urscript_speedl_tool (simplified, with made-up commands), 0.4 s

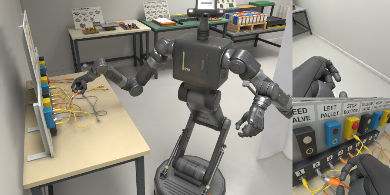R -413 692 1306, -28 87 -41, -83 0 56, 1, tips 17 36 107, 20 60 108, 6 45 64, -10 43 57, -22 42 52. L 369 646 857, -56 83 5, 10 1 99, 11, tips 17 -28 107, 17 -66 108, 7 -43 74, -10 -41 66, -21 -40 59. Base. Camera 880, -1 48 88, 100 2 0

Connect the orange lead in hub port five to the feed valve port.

right: speedl(in_tool([0.086, 0.037, 0.032, -0.50, -0.07, 0.90]), a=5)
right: rq_move(255)
right: set_thumb([0.000, 0.000, 0.000])
right: set_index([0.000, 0.000, 0.000])
right: set_middle([0.000, 0.000, 0.000])
right: set_ring([0.000, 0.000, 0.000])
right: set_little([0.000, 0.000, 0.000])
left: speedl(in_tool([0.000, -0.002, 0.001, 0.00, 0.00, 0.00]), a=5)
left: rq_move(224)
left: set_thumb([0.000, 0.000, 0.000])
left: set_index([0.000, 0.000, 0.000])
left: set_middle([0.000, 0.000, 0.000])
left: set_ring([0.000, 0.000, 0.000])
left: set_little([0.000, 0.000, 0.000])
set_base([0.000, 0.000, 0.000])
